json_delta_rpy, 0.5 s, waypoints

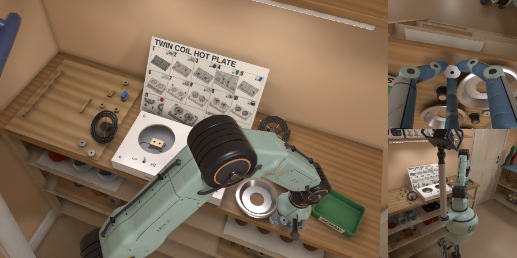R 310 -381 40, 0 1 -100, 34 94 1, 21, tips 0 -19 146, 16 9 145, -17 8 146. Base. Camera -177 -218 1030, 57 17 -80, 35 -94 5

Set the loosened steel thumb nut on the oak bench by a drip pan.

{"arm": {"position": {"x": -0.1, "y": -6.4, "z": -17.4}, "rotation": {"roll": -0.5, "pitch": -0.3, "yaw": -2.2}, "grip": 0.05, "thumb": {"thumb_x": 0.0, "thumb_y": 15.2, "thumb_z": -7.2}, "index": {"index_x": -17.2, "index_y": -10.3, "index_z": -10.5}, "middle": {"middle_x": 17.3, "middle_y": -10.5, "middle_z": -10.0}}, "base": {"forward": 0.0, "left": 0.1, "turn_left": 0.0}}
